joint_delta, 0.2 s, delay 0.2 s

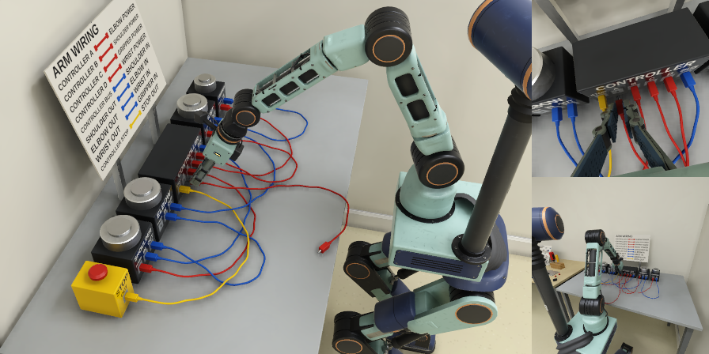R joints -15 21 -7 109 -3 20 12, 614 68 58, 49 0 -87, 0 -100 -1, 13. Torso joints 206. Base. Camera 188 1059 1055, 17 -71 -68, -97 -24 0

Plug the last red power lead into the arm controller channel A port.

R511519506473506508491487 B500500500
